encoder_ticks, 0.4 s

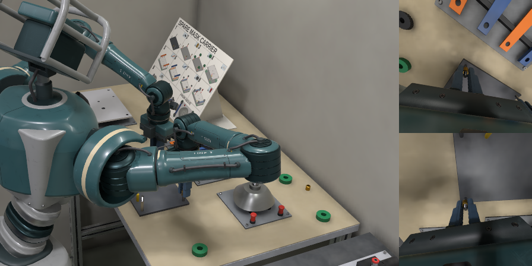R joints 102 50 -109 129 -91 78 -88, 343 -173 43, 1 0 -100, 24 97 0, 12. L joints 107 12 -115 97 -75 68 -105, 422 11 44, 0 1 -100, -6 -100 -1, 12. Torso joints 352. Base. Camera -671 -1014 1002, 68 54 -50, 65 -76 6
3204,2619,813,3518,1015,2934,1044,12,3270,2190,739,3154,1198,2826,851,12,352,0,0,2048

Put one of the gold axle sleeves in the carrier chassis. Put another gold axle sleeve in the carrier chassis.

3183,2612,779,3513,974,2902,1051,0,3245,2183,722,3148,1173,2803,858,0,354,0,0,2048
